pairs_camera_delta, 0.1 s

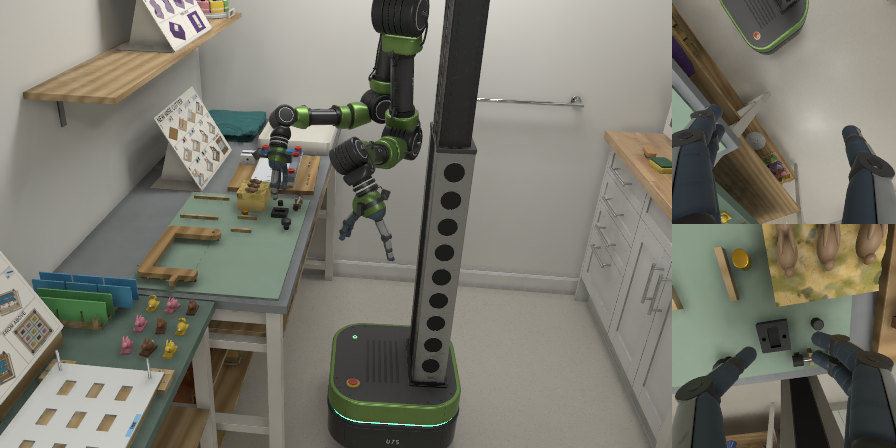R -190 -112 2074, -3 88 48, 16 -47 87, 60, tips 0 -39 146, 12 38 147, -12 38 147. L 79 51 1608, -2 86 51, 75 35 -56, 126, tips 0 75 145, 12 -74 147, -12 -74 147. Base. Camera 949, 3 -89 -46

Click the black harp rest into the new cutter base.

R: position x=+6 y=+27 z=-5 rotation rx=-0.3 ry=-3.0 rz=-1.9 grip=-1 thumb thumb_x=+0 thumb_y=+0 thumb_z=+0 index index_x=+0 index_y=+0 index_z=+0 middle middle_x=+0 middle_y=+0 middle_z=+0 | L: position x=+0 y=+0 z=+0 | base forward=+0 left=+0 turn_left=+0.0
